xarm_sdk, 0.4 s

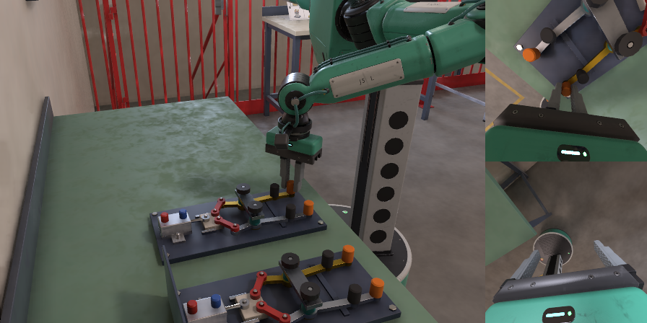R 456 -321 1143, -1 0 -100, -9 -100 0, 110. L 317 577 905, 0 0 -100, 81 -58 0, 19. Base. Camera 471 1393 1397, -5 -88 -47, -100 6 0
right.set_servo_cartesian([456.1, -321.0, 1143.4, -180.0, 0.3, -5.2])
right.set_gripper_position(850)
left.set_servo_cartesian([316.7, 577.2, 904.8, 179.9, -0.1, 54.2])
left.set_gripper_position(148)
base.move(0.0, 0.0, 0.0)

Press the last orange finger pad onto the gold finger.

right.set_servo_cartesian([455.4, -321.7, 1143.6, -179.9, 0.3, -5.2])
left.set_servo_cartesian([316.2, 576.2, 897.1, 179.9, -0.2, 54.2])
left.set_gripper_position(1)
